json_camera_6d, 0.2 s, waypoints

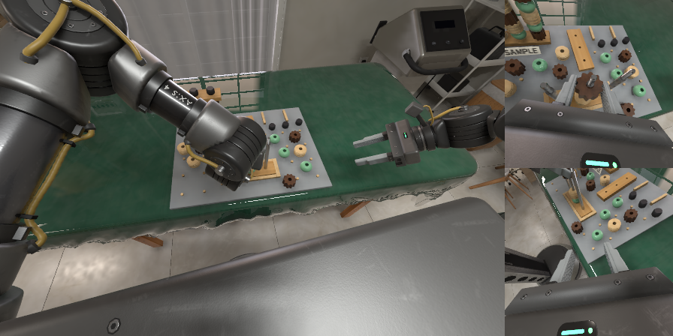R 306 -43 530, -75 22 63, 20 -83 52, 54. L -9 -59 569, 18 -28 94, 97 20 -12, 44. Camera 598, 0 -54 -84
{"right": {"position": [0.306, -0.043, 0.530], "rotation": [-0.633, -0.517, -0.576, 0.201, -0.828, 0.523], "gripper": 0.054}, "left": {"position": [-0.009, -0.059, 0.569], "rotation": [0.151, -0.940, -0.307, 0.973, 0.196, -0.123], "gripper": 0.044}}

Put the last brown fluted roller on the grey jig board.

{"right": {"position": [0.306, -0.043, 0.530], "rotation": [-0.634, -0.517, -0.576, 0.201, -0.828, 0.523], "gripper": 0.054}, "left": {"position": [-0.009, -0.070, 0.550], "rotation": [0.150, -0.939, -0.308, 0.973, 0.196, -0.124], "gripper": 0.041}}
